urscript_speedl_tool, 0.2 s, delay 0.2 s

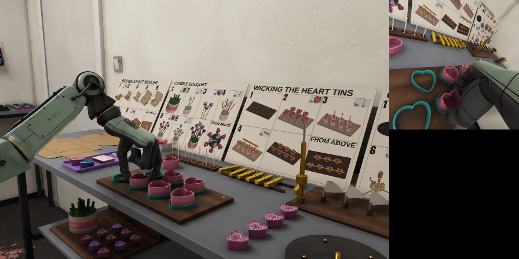R -143 284 849, 0 100 0, 99 -1 -11, 30, tips 18 22 148, 19 88 150, 8 54 76, -13 52 67. Base. Camera 329, 0 19 98, 100 0 0

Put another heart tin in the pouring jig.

speedl(in_tool([0.000, 0.000, 0.000, 0.00, 0.00, 0.00]), a=5)
rq_move(186)
set_thumb([-0.008, -0.055, 0.005])
set_index([-0.007, 0.054, 0.005])
set_middle([0.000, 0.000, 0.000])
set_ring([0.000, 0.000, 0.000])
set_base([0.000, 0.000, 0.00])
